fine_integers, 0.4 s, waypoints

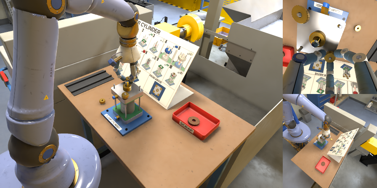R 471 92 163, 0 0 -100, 36 93 0, 22, tips 0 -19 146, 16 9 145, -17 10 146. Base. Camera 1 -407 646, 57 52 -64, 69 -72 3
47125,9199,16350,5768,30847,-22,2206,0,-1860,14598,1642,948,14521,-1670,1013,14643,0,0,0

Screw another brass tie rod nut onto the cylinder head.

47097,9173,16390,5776,30849,-22,3071,0,-2277,14603,2070,1143,14547,-2114,1187,14673,1,-1,0
